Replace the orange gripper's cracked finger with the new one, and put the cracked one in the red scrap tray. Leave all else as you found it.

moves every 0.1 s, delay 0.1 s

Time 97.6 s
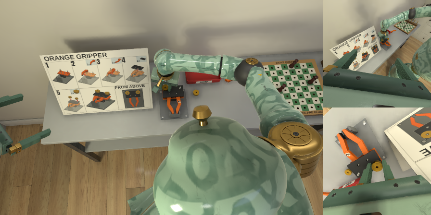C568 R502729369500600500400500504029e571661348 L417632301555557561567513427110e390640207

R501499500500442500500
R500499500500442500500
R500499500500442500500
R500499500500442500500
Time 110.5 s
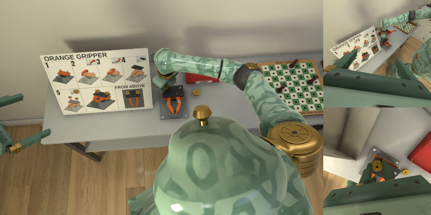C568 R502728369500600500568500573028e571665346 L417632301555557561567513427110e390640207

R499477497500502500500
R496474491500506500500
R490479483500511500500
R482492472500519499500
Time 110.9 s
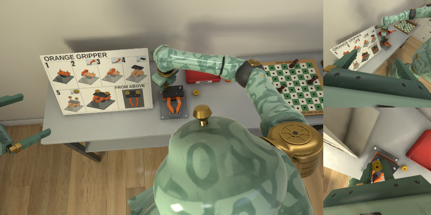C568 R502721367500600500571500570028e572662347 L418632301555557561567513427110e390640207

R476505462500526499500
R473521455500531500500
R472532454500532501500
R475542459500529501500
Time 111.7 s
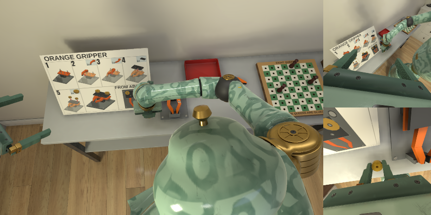C568 R483742338500600500600500508028e554674337 L417632301555557561567513427110e390640207

R500514499500502500514
hold
R500502501
hold
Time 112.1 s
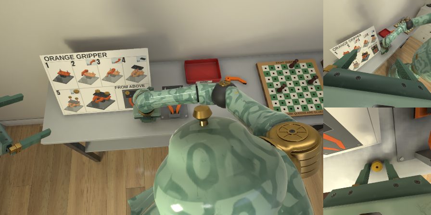C568 R483748337500600500600500505042e553676335 L417632301555557561567513427110e390640207

hold
hold
R501496500
R502490501502500500500
R506478505505500501500
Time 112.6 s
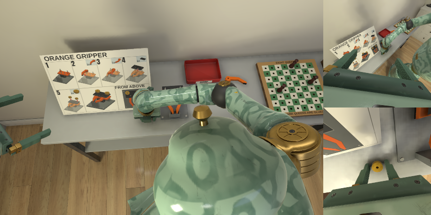C568 R483747338500600500600500505042e554675336 L417632301555557561567513427110e390640207

R512466511508500501500
R521456519514500501500
R527453526519500501500
R532458530522500501500
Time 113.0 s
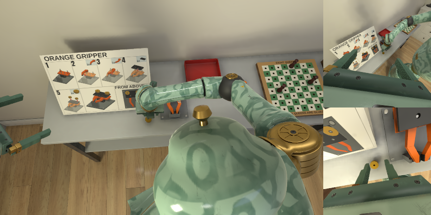C568 R489732344498599516600501505042e563668343 L417632301555557561567513427110e390640207

R533469532523500500500
R534481533524500501500
R533491532524500501540
R529500527521500501540
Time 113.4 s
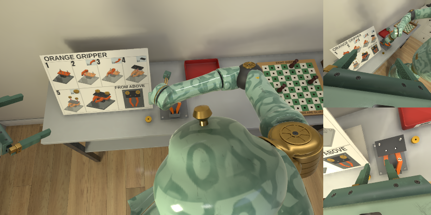C568 R502720357496588547600501506042e576664346 L417632301555557561567513427110e390640207

R524503522518500500540
R516503514512500500531
R508501507506500500500
R503501502
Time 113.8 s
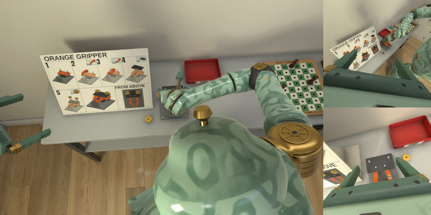C568 R511721365496576565600500506110e582665345 L417632301555557561567513427110e390640207

hold
hold
R500499500
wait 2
R500503501
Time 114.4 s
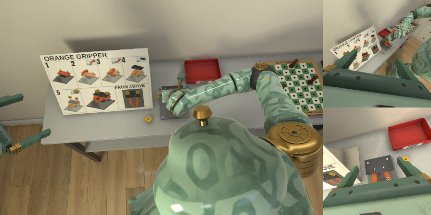C568 R511721365496575566600500506110e582665345 L417632301555557561567513427110e390640207

R500508502
R500515505
R500520507
R499517507
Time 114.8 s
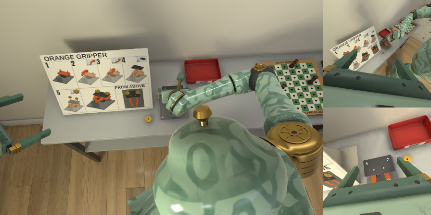C568 R511727367496575566600500506110e581666345 L417632301555557561567513427110e390640207

R500511504
R500505501
hold
hold
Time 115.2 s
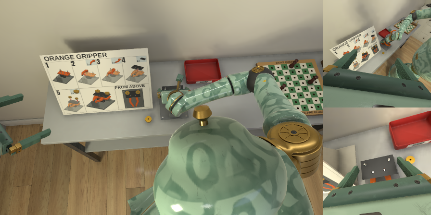C568 R511730368496575566600500506110e581667344 L417632301555557561567513427110e390640207

R501500500500500501474
hold
R500500499500500500500
hold
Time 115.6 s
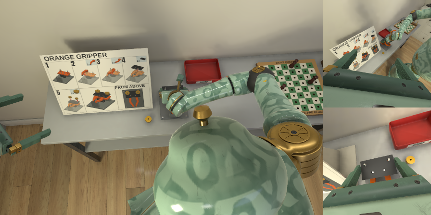C568 R511730368496575566600500506095e581667344 L418632301555557561567513427110e390640207

hold
hold
R501488500
R503478499500499500500
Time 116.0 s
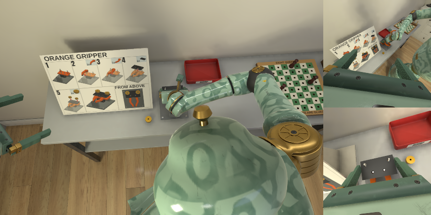C568 R511729368496575566600500506095e581667344 L417632301555557561567513427110e390640207

R510474497500498500500
R519479495500497500500
R531488492500495500500
R541498490500494500500
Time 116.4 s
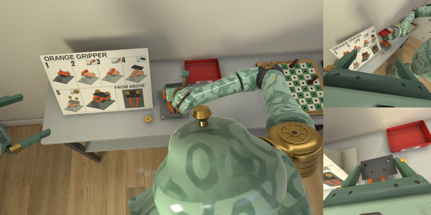C568 R518720366492575565599500511095e591662345 L417632301555557561567513427110e390640207

R549510487500493500500
R551521486500492500500
R552534486500491500500e545488481
R549542487500492500500e536491482
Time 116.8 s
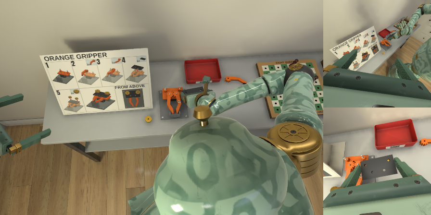C568 R539729361485575564598500522095e611657339 L418632301555557561567513427110e390640207

R541544489500493500500
R531539491500495500500
R519528494500497500500
R509516497499498500515
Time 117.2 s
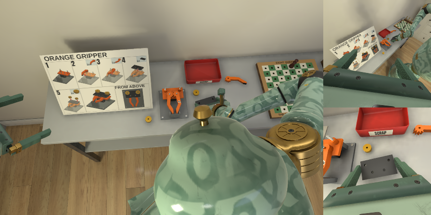C568 R552744357480575563595500530095e618657333 L418632301555557561567513427110e390640207

R502506499
R501502500500500500500
R500501500
hold
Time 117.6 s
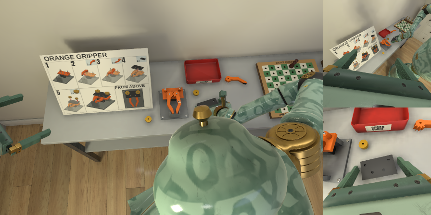C568 R553746357480575563595500531110e618658333 L417632301555557561567513427110e390640207

hold
R500497500
R497492500
R489480500499501500500
R480468499497502499500
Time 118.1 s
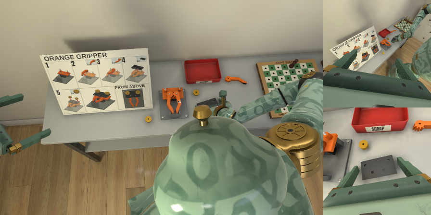C568 R552744357480575563595500530110e619657334 L418632301555557561567513427110e390640207

R467459498496504499500
R455456498495505499500
R449462497494505498500e458504524
R447471497494505498460
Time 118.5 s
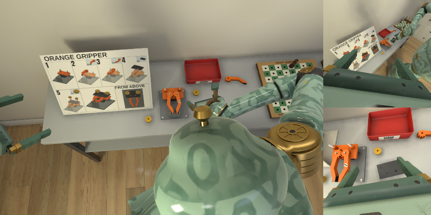C568 R537727356484579559597501525110e609657340 L418632301555557561567513427110e390640207

R453489498495504498460
R463505498496504499460
R477508498498503500460
R488504499499501500500
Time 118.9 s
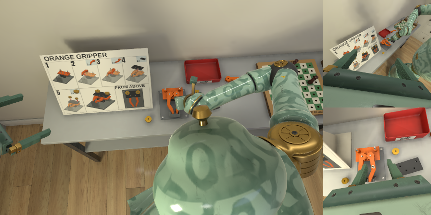C568 R519725355490584554598500519037e592661345 L417632301555557561567513427110e390640207

R496501499
hold
R500500500
hold
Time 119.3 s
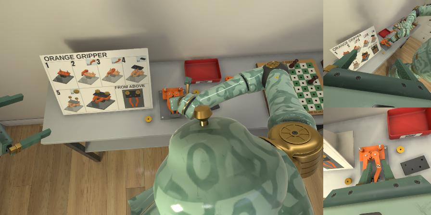C568 R517725355490584554598500518030e591662345 L417632301555557561567513427110e390640207

hold
R500503500
R500507501
R500514503
R499519505
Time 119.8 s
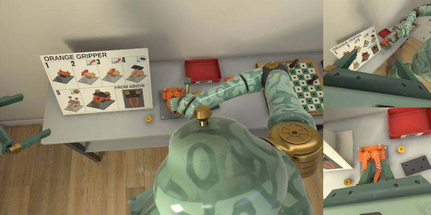C568 R517728356490584554598500518030e590663345 L417632301555557561567513427110e390640207

R499516504
R499510503
R500505501
hold
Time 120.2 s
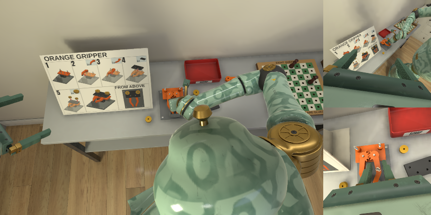C568 R517733358490584554598500518030e589664344 L417632301555557561567513427110e390640207

hold
R501499499500500500477
hold
hold
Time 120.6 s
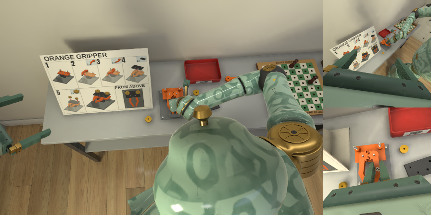C568 R517733357490584554598500518014e590664344 L417632301555557561567513427110e390640207

hold
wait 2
R500487500
R501474501500501500500
R505470507500504500500
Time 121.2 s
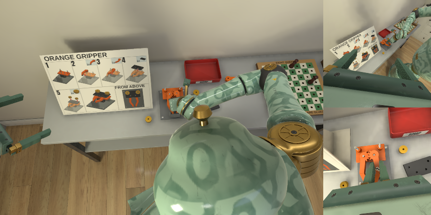C568 R517728357490584554598500518014e590662345 L417632301555557561567513427110e390640207

R512474516500508500500
R521485528500515500500
R530494540500521500500
R536499547500525499500
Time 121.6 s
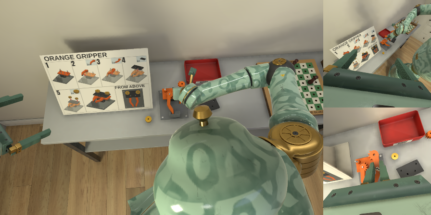C568 R525722368500584554600501499014e595658346 L417632301555557561567513427110e390640207

R538499550500526499500
R539499550501527500500e505489503
R538501548501526500500
R534512543500524500500
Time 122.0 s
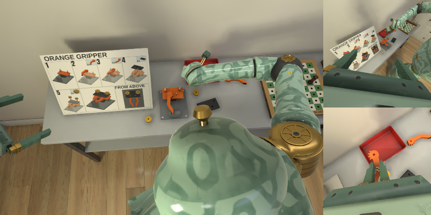C568 R541722389521584550592500461014e597654347 L417632301555557561567513427110e390640207

R528523536500520500500
R519528524501513500500
R510526513501506500500
R503516504
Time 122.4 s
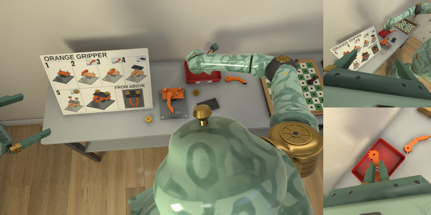C568 R550732400531584544582500443014e593657347 L417632301555557561567513427110e390640207

R501506500500500500500
hold
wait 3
R499499499
hold
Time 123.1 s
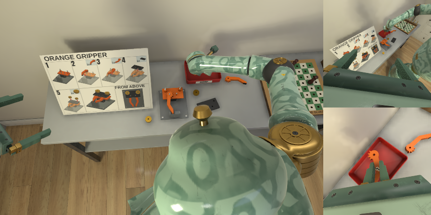C568 R551734400531584544582500443014e593658346 L417632301555557561567513427110e390640207

hold
hold
R502511501
R503523502501501500500
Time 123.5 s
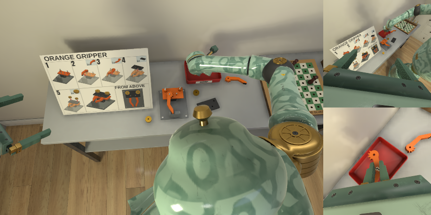C568 R551735400531584544582500442014e592659346 L417632301555557561567513427110e390640207

R504528502
R504524502501501500513
R503515500
hold
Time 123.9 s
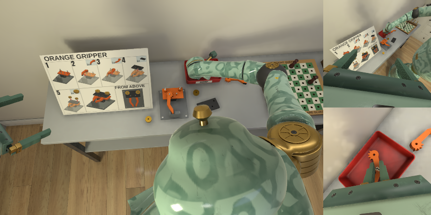C568 R552745401532584545581500441027e589663345 L417632301555557561567513427110e390640207

R500500499
hold
hold
R501487500500502502500
R502474499501506504500
